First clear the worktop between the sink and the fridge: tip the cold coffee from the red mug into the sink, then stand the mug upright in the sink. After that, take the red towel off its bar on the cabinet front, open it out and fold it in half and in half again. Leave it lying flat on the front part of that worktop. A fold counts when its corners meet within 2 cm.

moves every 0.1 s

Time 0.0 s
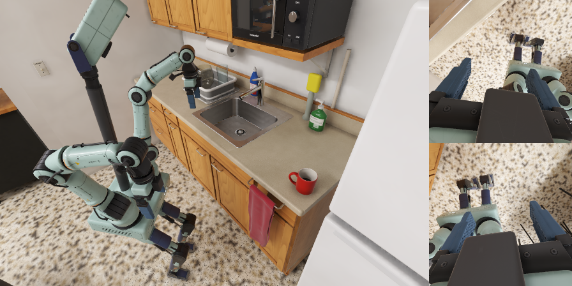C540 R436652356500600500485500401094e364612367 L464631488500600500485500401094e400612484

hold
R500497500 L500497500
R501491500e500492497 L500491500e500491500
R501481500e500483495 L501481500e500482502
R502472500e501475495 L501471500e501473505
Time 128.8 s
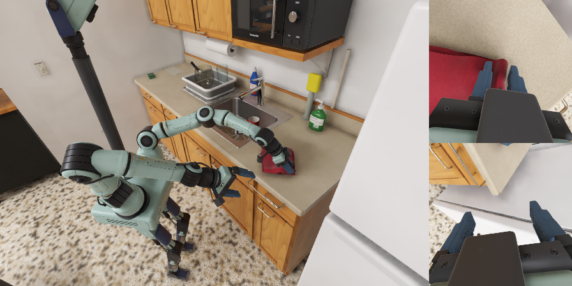C540 R515664380579557522555418516094e405594350 L574700429557582488480500402029e478644474

L499499496
L498497495
L498493494
L496486494
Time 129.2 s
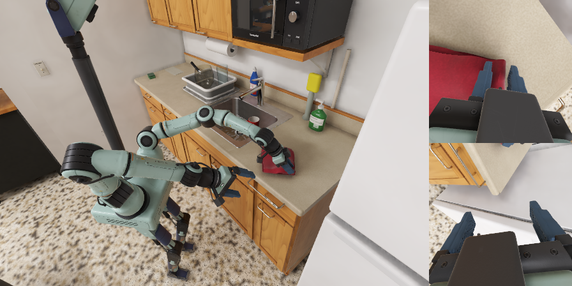C540 R515664380579557522555418516094e405594350 L574698427557582489480500402029e477644474

L494480495500500501514
L488473499
L482470503500500502515
L473467509501499503500
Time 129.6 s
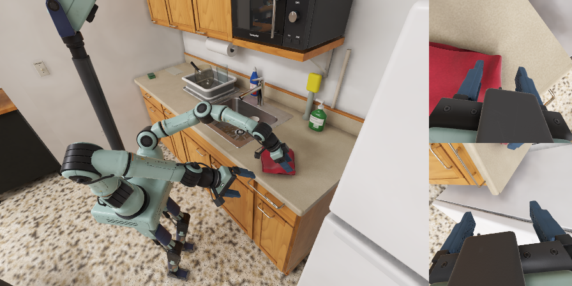C540 R515664380579557522555418516094e405594350 L571691427556582488480500402055e476638475

L465466514501498504512
L458466518501498505500
L454466521501498506503
L454469521501498507500
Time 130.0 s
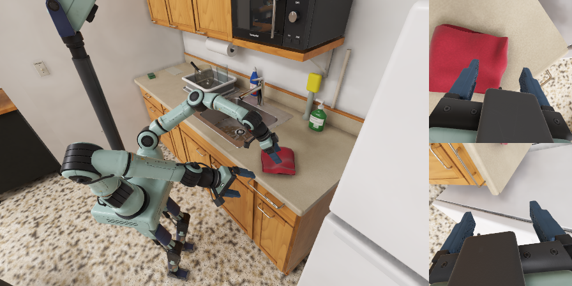C540 R515664380579557522555418516094e405594350 L556678433551585491483500402070e469626484

L458471519501497506500
L467478515501498505500
L476484510500499504500
L487492506500499503500
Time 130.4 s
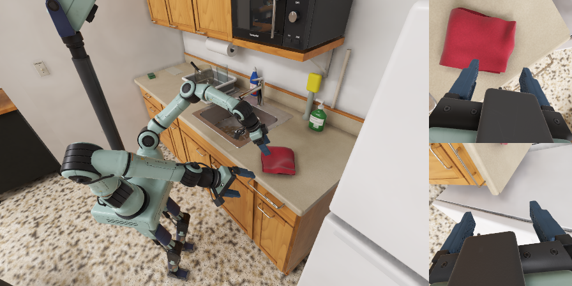C540 R515664380579557522555418516094e405594350 L546671438547588493485500401070e461617490

L494496502
hold
hold
hold
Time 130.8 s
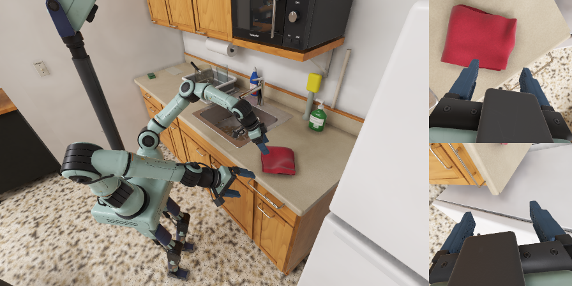C540 R515664380579557522555418516094e405594350 L545670438546588493485500401070e460616491

hold
hold
hold
hold
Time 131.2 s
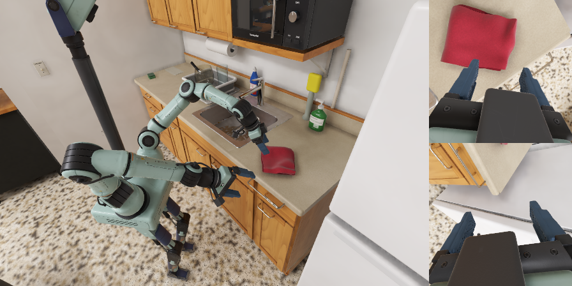C540 R515664380579557522555418516094e405594350 L545670438546588493485500401070e460616491

hold
hold
hold
hold
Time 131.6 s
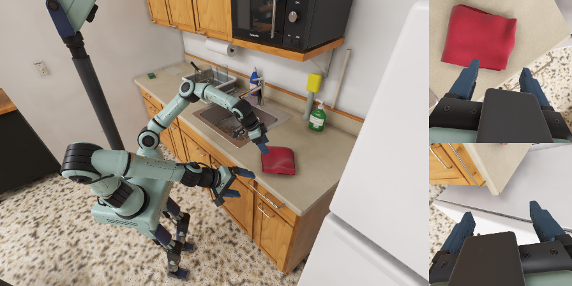C540 R515664380579557522555418516094e405594350 L545670438546588493485500401070e460616491

done
